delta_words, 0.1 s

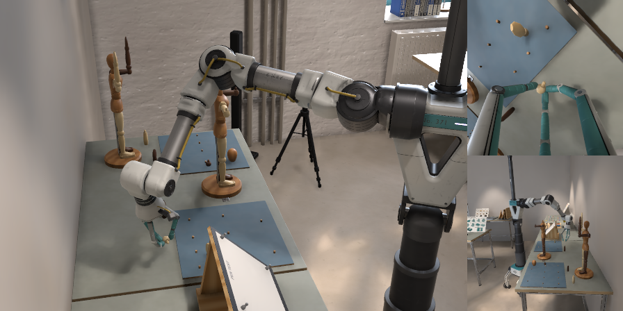R -220 999 1338, 12 94 31, -89 24 -38, 13, tips 0 -24 200, 6 4 200, -6 4 200. Base. Camera 1050, 0 47 88, 100 0 0

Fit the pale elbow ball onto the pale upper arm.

R left 4 away 10 ccw 22 tipright 2 close 13t500510498i497493498m503493498 B500500500
